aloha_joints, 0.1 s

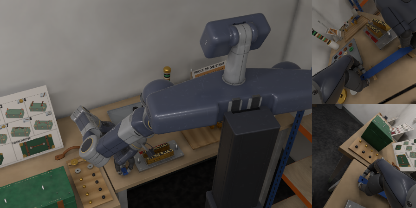R joints -39 57 -90 41 85 -31 -29, 263 322 820, 0 0 -100, -18 98 0, 7, tips 15 30 124, 15 62 125, 7 43 70, -10 40 62, -21 39 56. L joints 69 50 -84 55 91 -75 -101, 439 356 820, 0 1 -100, -19 98 1, 7, tips 15 -30 124, 15 -62 125, 6 -44 70, -10 -40 62, -21 -40 56. Torso joints 685. Base. Camera -804 438 2147, 73 -17 -66, -23 -97 0
[1.208, 0.866, -1.462, 0.956, 1.583, -1.316, -1.761, 0.08, 0.015, -0.030, 0.124, 0.015, -0.062, 0.125, 0.006, -0.044, 0.070, -0.010, -0.040, 0.062, -0.021, -0.040, 0.056, -0.676, 0.999, -1.573, 0.718, 1.491, -0.539, -0.498, 0.08, 0.015, 0.030, 0.124, 0.015, 0.062, 0.125, 0.007, 0.043, 0.070, -0.010, 0.040, 0.062, -0.021, 0.039, 0.056, 0.685, 0.000, 0.000, 0.000]

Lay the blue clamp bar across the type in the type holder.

[1.209, 0.867, -1.461, 0.960, 1.583, -1.318, -1.758, 0.00, 0.016, -0.046, 0.119, 0.017, -0.048, 0.120, 0.006, -0.044, 0.067, -0.010, -0.040, 0.059, -0.020, -0.040, 0.055, -0.673, 1.001, -1.575, 0.724, 1.487, -0.540, -0.491, 0.00, 0.016, 0.045, 0.119, 0.017, 0.047, 0.120, 0.007, 0.043, 0.067, -0.010, 0.040, 0.059, -0.020, 0.039, 0.055, 0.685, 0.000, 0.000, 0.000]
